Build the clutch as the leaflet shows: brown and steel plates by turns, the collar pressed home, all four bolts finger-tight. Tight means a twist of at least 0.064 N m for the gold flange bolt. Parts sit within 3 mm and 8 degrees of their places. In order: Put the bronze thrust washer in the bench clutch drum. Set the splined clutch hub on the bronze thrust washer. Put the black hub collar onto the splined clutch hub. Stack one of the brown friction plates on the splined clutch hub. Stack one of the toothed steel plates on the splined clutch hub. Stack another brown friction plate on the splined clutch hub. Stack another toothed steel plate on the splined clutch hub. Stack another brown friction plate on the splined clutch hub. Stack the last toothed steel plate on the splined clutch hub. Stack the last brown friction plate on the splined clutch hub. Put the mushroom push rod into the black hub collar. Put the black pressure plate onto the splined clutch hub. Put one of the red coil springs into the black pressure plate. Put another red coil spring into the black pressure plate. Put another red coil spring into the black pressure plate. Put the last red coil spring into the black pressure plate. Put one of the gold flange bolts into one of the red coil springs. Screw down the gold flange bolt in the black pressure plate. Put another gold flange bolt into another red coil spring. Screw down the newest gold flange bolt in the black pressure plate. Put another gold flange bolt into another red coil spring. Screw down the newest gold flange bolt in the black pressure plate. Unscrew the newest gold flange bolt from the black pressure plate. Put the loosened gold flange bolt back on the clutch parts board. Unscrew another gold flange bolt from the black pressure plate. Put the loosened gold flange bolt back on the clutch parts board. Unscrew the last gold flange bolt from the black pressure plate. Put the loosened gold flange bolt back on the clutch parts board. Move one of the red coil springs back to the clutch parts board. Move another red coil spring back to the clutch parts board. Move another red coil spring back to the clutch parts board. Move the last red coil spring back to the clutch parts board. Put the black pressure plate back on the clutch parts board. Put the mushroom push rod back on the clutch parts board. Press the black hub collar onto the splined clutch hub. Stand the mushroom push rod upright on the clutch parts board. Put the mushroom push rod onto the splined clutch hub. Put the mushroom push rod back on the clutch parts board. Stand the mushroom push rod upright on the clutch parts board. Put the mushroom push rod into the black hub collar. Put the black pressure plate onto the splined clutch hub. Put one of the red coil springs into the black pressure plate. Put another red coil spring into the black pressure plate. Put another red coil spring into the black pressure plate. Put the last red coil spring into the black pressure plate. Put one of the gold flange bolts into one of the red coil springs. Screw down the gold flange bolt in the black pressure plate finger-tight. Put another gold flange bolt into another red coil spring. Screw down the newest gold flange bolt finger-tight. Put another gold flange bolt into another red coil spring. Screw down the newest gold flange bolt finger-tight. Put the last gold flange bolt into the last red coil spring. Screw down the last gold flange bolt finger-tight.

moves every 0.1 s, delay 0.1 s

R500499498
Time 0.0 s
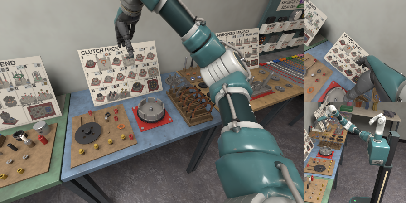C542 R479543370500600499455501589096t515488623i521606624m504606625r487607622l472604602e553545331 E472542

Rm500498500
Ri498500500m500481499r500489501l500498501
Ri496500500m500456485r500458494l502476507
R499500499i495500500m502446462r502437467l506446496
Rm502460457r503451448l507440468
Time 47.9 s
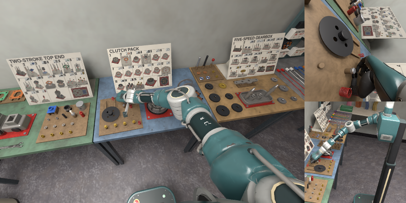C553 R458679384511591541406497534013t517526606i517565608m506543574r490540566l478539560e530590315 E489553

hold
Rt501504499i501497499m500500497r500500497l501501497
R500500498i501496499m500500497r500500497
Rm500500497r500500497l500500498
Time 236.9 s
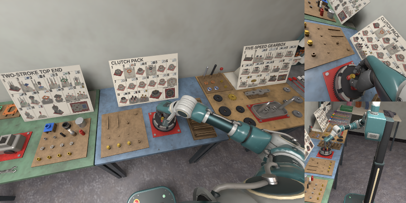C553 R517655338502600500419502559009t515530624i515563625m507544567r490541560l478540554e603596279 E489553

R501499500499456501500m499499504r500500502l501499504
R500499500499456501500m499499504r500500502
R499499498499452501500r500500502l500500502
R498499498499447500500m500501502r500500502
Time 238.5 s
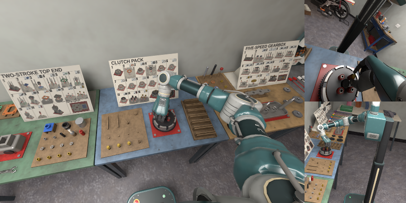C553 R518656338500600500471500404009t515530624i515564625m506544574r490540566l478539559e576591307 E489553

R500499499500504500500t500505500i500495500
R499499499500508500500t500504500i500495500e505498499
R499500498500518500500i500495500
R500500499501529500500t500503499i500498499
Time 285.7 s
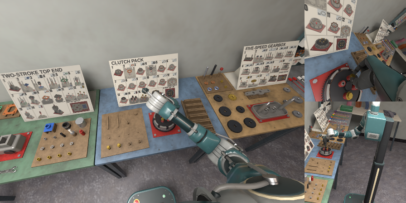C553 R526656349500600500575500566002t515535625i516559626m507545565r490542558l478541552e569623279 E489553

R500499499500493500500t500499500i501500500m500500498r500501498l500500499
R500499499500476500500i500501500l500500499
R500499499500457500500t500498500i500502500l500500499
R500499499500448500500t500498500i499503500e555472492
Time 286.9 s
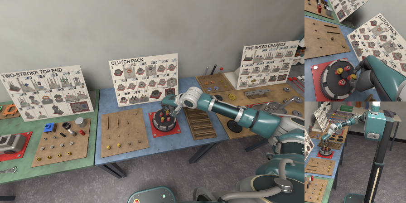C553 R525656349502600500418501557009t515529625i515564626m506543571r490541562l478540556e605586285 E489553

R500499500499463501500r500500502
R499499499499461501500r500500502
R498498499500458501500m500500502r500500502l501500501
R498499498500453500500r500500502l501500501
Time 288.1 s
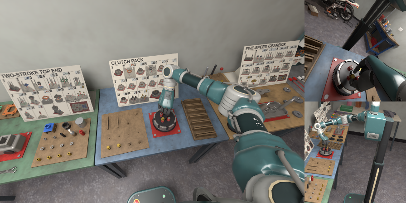C553 R525655348499600500497500400009t515529625i515564626m507543574r490540566l479539559e570584313 E489553

R501500500500449498500e477489512
R500500499500468498500
R500499500501488499500
R500500499
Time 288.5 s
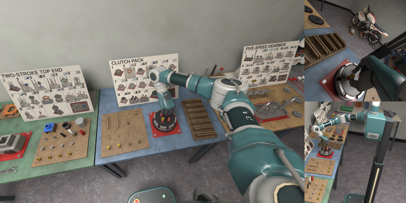C553 R526656348500600500544500410009t515529625i515564626m507543574r490540566l479539559e565581316 E489553

hold
hold
hold
R499499499500502499500t500506500i501494500
R499499499500503500500
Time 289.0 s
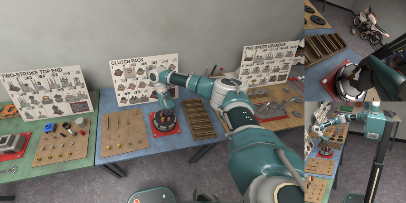C553 R526656348500600500544500410009t515529625i515564626m507543574r490540566l479539559e564581316 E489553

R499499499500504500500t500506500i501494500
R500499499500507500500t500506500i501494500
R499500498500518500500t500503499i500496499
R499500498500529500500t501507497i501492497m500500498r500500499l500500499
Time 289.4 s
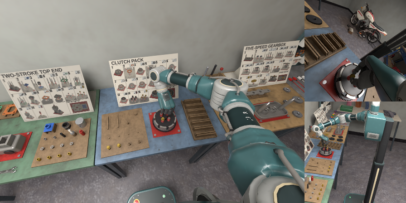C553 R526655349500600500535500406001t515535625i516558627m507543574r490540566l479539559e565582315 E489553

R499500499501541500500t502511495i502489495m500500497r500500497l500500497e516504493
R499500499501551500500t502513496m500500497
R499500499501555501500t502512496m500500497r500500497l501501497
R500499499501555501500t502511497i501489496m500500497r500500497e539505479
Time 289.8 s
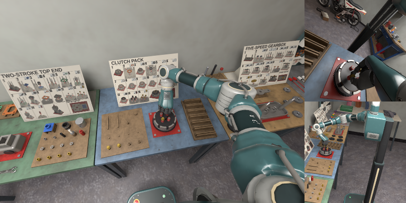C553 R525656348501600500481500402000t515535624i517557625m507543572r490540563l479539557e572584312 E489553

R499500499501555501500m500500497r500500497l501501498
R499500499501556501500
R499500499501556501500m500500497r500500497l500500498e542497470
R499500499501554501500
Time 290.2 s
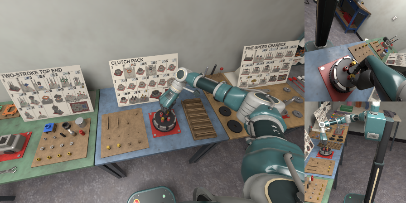C553 R525656349501600500410501457000t515535624i516557625m507543568r490540560l479541554e593585299 E489553

R499500499501549501500m500500497r500501497l500500498
R500500499501543501500
R500500499501540500500m500501497l500501499
R499500498501538500500r499501499l500501499
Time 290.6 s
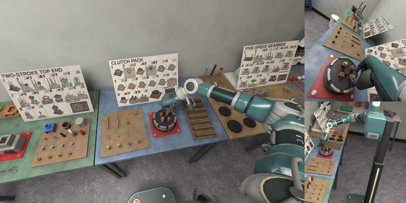C553 R525656349501600499403501525000t515535624i516557625m507543565r490541557l479541552e603582290 E489553

R498500498501536501500e508510483
R498500498501536501500e503525479
R498500498500540500500i502490497m500501499r500502499e496537477
R498500499500543500500e487545477
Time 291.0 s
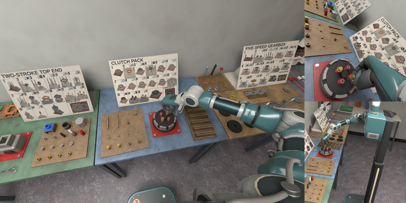C553 R525656349500600500430501572001t514535624i516557625m507545563r490541556l478542551e604590282 E489553

R499499500501548500500
R499499499501553500500
R499500500501556500500t504512496
R499499500500556500500
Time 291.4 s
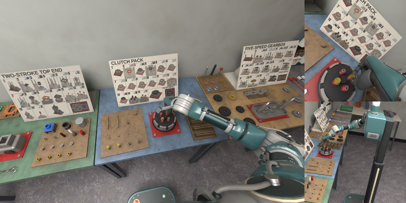C553 R525656349499600500496500600001t514535624i517557625m507545562r490543556l478542551e593609277 E489553

R499499499500556499500
R499499499500556499500
R498499498500542499500
R498499498499520499500
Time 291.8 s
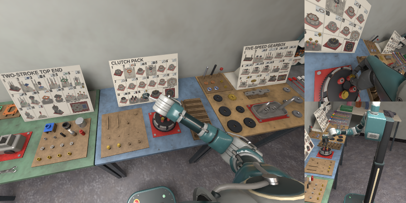C553 R526656349499600501569500572001t514535624i517557625m507545562r490543556l478542551e572621280 E489553

R499499499499505499500
hold
Rt505511497
R499499499500498500500t502505499i500495499
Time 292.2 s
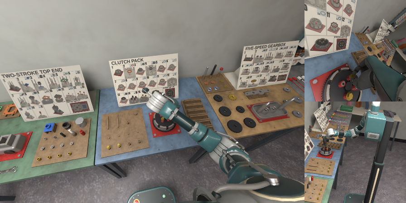C553 R526656349500600500575500566001t515535624i517557626m507545562r490543556l478542551e570622281 E489553

R499499499500495500500t499500500i500501500
R499499499500482500500t499499500e521491499
R499499499499463499500t500499500i500502500
R500499498499450499500t501498500i500502500
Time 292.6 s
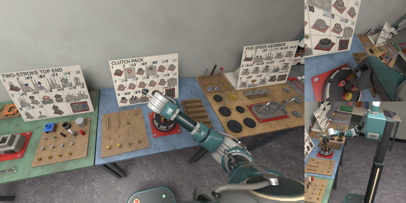C553 R526656349500600500567500574004t514534625i517559626m507545562r490543556l478542551e574620280 E489553

R500499498500446500500t501497500i500503500
R499499498500446501500t500496499i499504499m500500502r500499502l501498502e550462495
R499499498499446501500m500498507r500498506l500498505
R499499498499447500500t500499500i499502500m500497507r500499505l500499504
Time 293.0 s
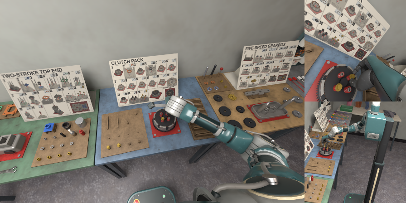C553 R525655349501600500487501599009t515530624i516562625m507545563r490542557l479540552e598603278 E489553

R498499498500450500500m499500505r500499503l500499503e524458511
R499499499500454501500m499501504r500498503l500500502e516455520
R501499500500459501500m500501505r500498503e508461521
R501499500500463501500m500499503r500499503l501500502
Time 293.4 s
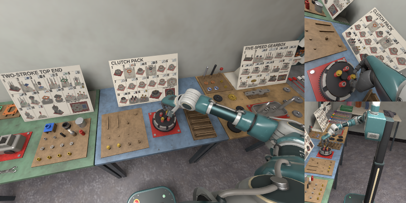C553 R525656349502600500430501571010t515529624i515564626m506544570r490540562l478539556e604590282 E489553

R500499499499464501500m500500502l501500502
R499499499499461500500
R499499499499459500500r500501501l500500502
R499499499499455501500r500501501
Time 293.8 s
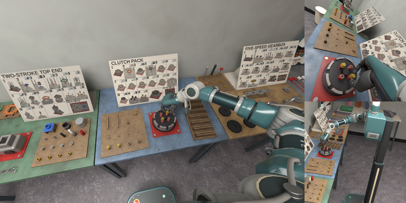C553 R525656349501600500401501516010t515529624i516564625m506544574r490539565l479539559e600586291 E489553

R499499499500450500500
R498499498500447500500
R499499498499446499500
R500500499499445499500e457495532
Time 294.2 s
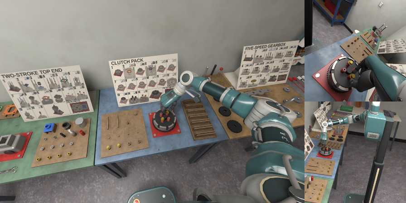C553 R525655349500600500416500445010t515529624i516564625m506544574r490540566l479539560e585589302 E489553

R500499499500446499500
R500499499500446499500e460490525
R500500499500446498500
R500500499501446498500
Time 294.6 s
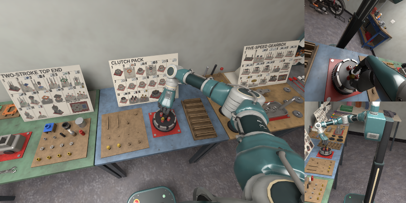C553 R525655348499600500471499404010t515529624i516564625m506544574r490540566l479539560e574586311 E489553

R500500499500446498500e476488512
R500500499500462498500e484486510
R500500500500483498500
hold
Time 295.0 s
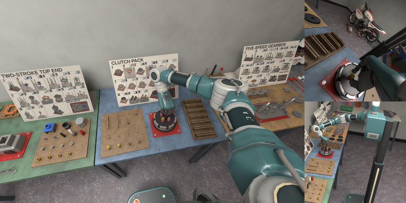C553 R526656348500600499543500410010t515529624i516564625m506544574r490540566l479539560e564581316 E489553

hold
hold
hold
R500499498501502500500t500504500i500496500
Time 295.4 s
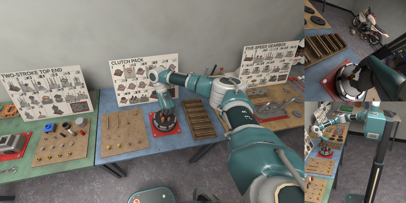C553 R525656349500600499544499410010t515529624i516564625m506544574r490540566l479539560e564581316 E489553

R500499498501503500500t500505500i500495500
R500499499501504500500t500505500i500495500
R499500499500507500500t500505500i501494500
R499500499500518500500t500505500i501494500
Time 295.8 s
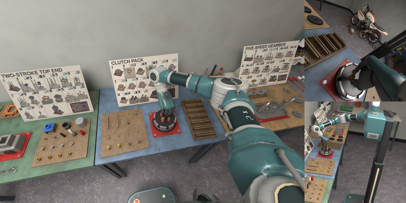C553 R526656349500600500540500408003t515534625i516559626m506544574r490540566l479539560e564581316 E489553

R499500499500529501500t500503499i500497499
R499500499501542501500t501507497i501493497m500500499r500500499l500500498e517504493
R499500498501551500500t502511496i502489495m500500497r500500497
R499500499500554500500l501500497
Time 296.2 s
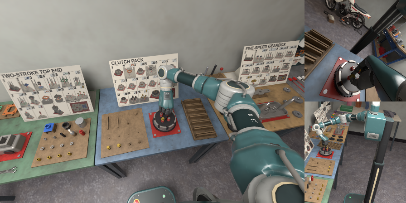C553 R525656349501600500480500402001t514535624i516557625m506544573r490540565l478539558e572583313 E489553

R499500499500555501500t502511497i501488496m500500497r500500497e537506480
R499499499501555501500i501489496m500500497r500500497l501501497
R499499499501555501500m500500497r500500497e544499472
R499500499501556501500m500500497r500500497l500500498
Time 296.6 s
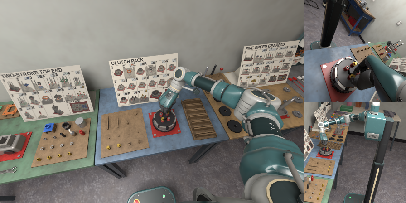C553 R525656349501600499415500447001t514535624i516557625m506544569r490540561l479540555e588584303 E489553

R499500499501555501500m500500497r500500497l500500498
R499499499502549501500
R499500500502543500500t503512496m500500497r500501498l500501498e523489481
R499500500501539500500
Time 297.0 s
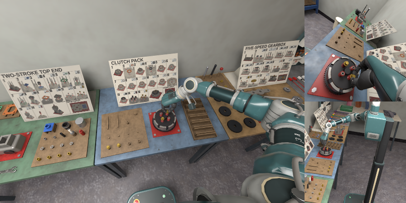C553 R525656349501600500402501519001t515535624i516557625m506544566r491540558l479540553e601581292 E489553

R499500499501536501500e513497486
R499500498501535501500m500501498r499501499l500501499e509510483
R499500498500535501500e504522481
R498500498500539500500e498534478
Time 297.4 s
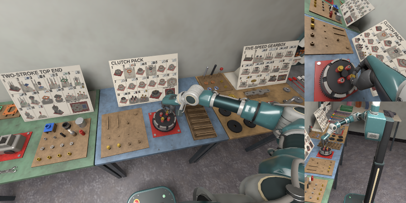C553 R525656349500600500420500560001t515535624i516557625m506545563r490541557l478542552e605582287 E489553

R498500499501543500500r500502499e489544477
R499499499501548500500
R499499499500552500500
R499499500500555500500
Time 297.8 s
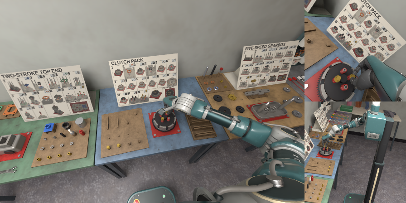C553 R525656349499600499483500599001t515535624i516557625m507545563r490543556l478542551e598602279 E489553

R499499500501556500500
R499499499501556499500
R499499499500556499500
R499499499499544499500
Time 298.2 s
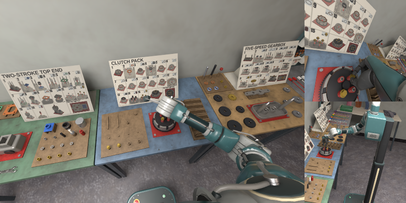C553 R525656349499600501553500585001t515535624i516557625m507545563r490543556l478542551e584615280 E489553

R498499498499522499500
hold
hold
hold
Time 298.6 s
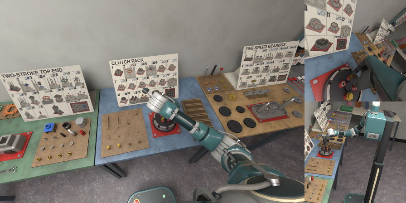C553 R526656349500600500575500566001t515535624i516557625m507545563r490543556l478542551e571620282 E489553

R499499499500497499500t501506498i501495498
R499499499500491499500t499500500i500499500
R499498499500474500500t500499500i500501500e529487498
R499498499499456500500t500499500i500501500
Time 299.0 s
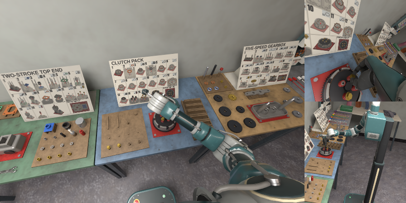C553 R526656349500600500562500578003t514534624i516559626m507545563r490543556l478542551e577618281 E489553

R500498499499448500500t500498500i500502500
R500499498500446500500t500498500i500502500
R499499498500446500500t500497500i500503500
R498499498500446500500i499503500m500500501e537459501
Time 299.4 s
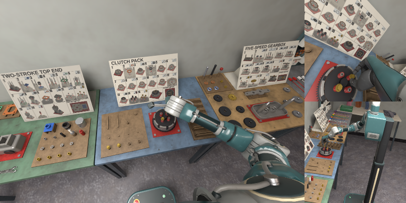C553 R525656349501600500498500600007t515531624i516560625m507545563r490543556l478542551e592609278 E489553

R498499499500449501500t500499500m500500502r500499502l500499501e528457509
R499499499499453501500m500499506r500498506l501498505e520454517
R500499499499458501500i500501500m500499504r500499504l500499503e512455522
R501499500500462501500m500499507r500497504l501498504e505461522
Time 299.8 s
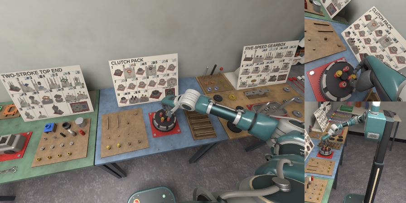C553 R525656349501600499427501568009t515530624i515564626m507544568r490541560l478540555e605586284 E489553

R501499500500465501500r500498504l501498503
R501499500500465500500m500500505
R499499499499463500500l500500502
R499498499500461501500r500501502
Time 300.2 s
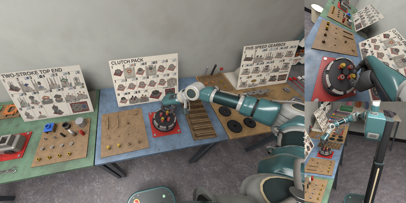C553 R525656349501600500402501522009t515530624i515564626m507544573r490539564l479538558e602582291 E489553

R499499499500456500500e477506521
R499499499500451500500l500501501
R498499499499447500500
R499499499499446499500
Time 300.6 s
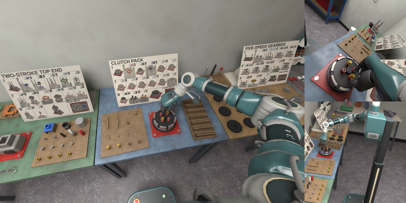C553 R525655349500600500407500463009t515530624i515564626m507544574r490540566l479539559e594584298 E489553

R499499499500446499500e457498529
R500499498500446499500
R500499499500446498500
R500500499500446498500
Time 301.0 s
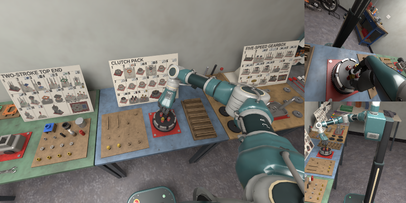C553 R525655348499600500472500404009t515530624i515564626m507544574r490540566l479539559e574584311 E489553

R500500499500446498500e468492515
R500500499501447498500
R500500500501462498500
R500500500500483498500
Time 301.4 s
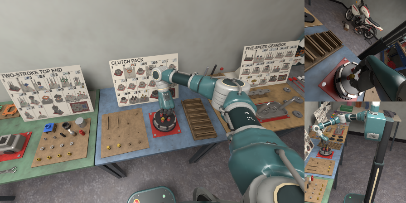C553 R525656348499600500541500409009t515530624i515564626m507544574r490540566l479539559e565581316 E489553

hold
R500500499
hold
hold
hold
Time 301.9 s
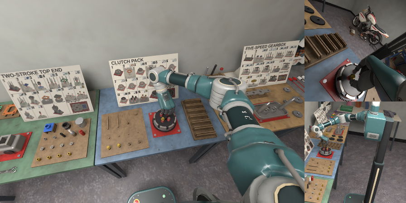C553 R526656348501600500544499410009t515530624i515564626m507544574r490540566l479539559e564581316 E489553

R500500498
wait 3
R499499499501501500500t500504500i500496500
R499499499501502500500t500505500i500494500
R500499499500504501500t500505500
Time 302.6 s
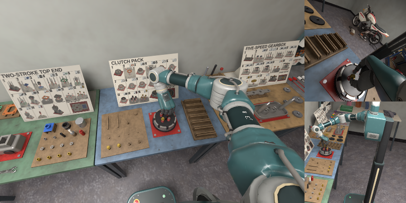C553 R526656348501600500543500410005t515533624i515561626m507544574r490540566l479539559e564581316 E489553

R500499499500508501500t500505500i501494500
R499499499500518500500t500500499i501494500
R499500498500529500500t501504498i501495498
R499500499500541500500t501509497i501492496m500500498r500500498l500500498e515504493
